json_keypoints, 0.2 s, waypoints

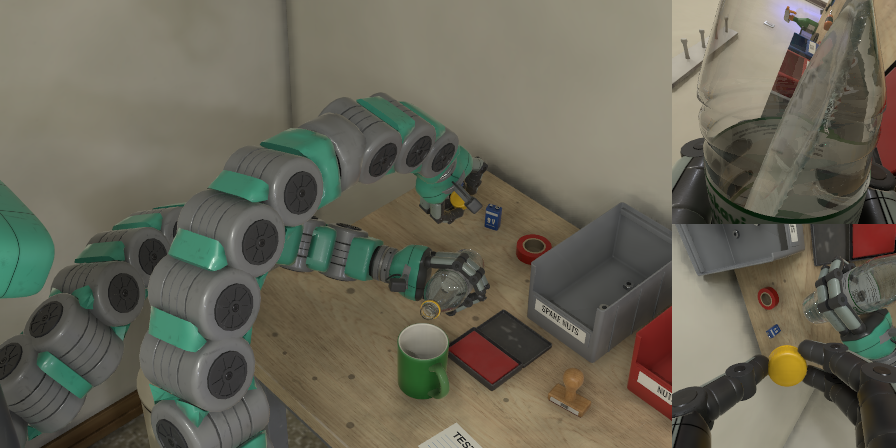R 653 -322 276, 57 -10 -81, -68 49 -54, 22, tips 0 -19 144, 12 19 146, -12 21 146. L 645 -365 101, 0 -100 0, -34 0 -94, 0, tips 0 9 142, 12 -6 143, -12 -5 143. Camera -618 -692 1362, 69 31 -65, 40 -92 -2
{"right": {"points": [584.3, -309.9, 373.2, 667.3, -332.3, 286.8, 638.7, -311.8, 264.2], "thumb": [0.0, -19.1, 144.4], "index": [11.5, 19.0, 146.0], "middle": [-11.5, 20.7, 146.1]}, "left": {"points": [645.7, -244.9, 100.5, 642.0, -364.9, 91.2, 648.8, -364.9, 110.0], "thumb": [0.0, 8.5, 141.9], "index": [11.5, -5.7, 142.9], "middle": [-11.5, -5.5, 142.7]}}

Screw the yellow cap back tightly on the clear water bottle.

{"right": {"points": [584.4, -309.8, 373.3, 662.1, -328.5, 282.8, 643.9, -315.5, 268.4], "thumb": [0.0, -3.7, 138.2], "index": [11.5, 7.9, 142.0], "middle": [-11.5, 5.6, 141.0]}, "left": {"points": [648.4, -244.7, 108.4, 645.8, -364.6, 97.6, 650.5, -364.8, 117.1], "thumb": [0.0, -10.5, 131.8], "index": [11.5, 1.6, 140.5], "middle": [-11.5, 1.6, 140.3]}}
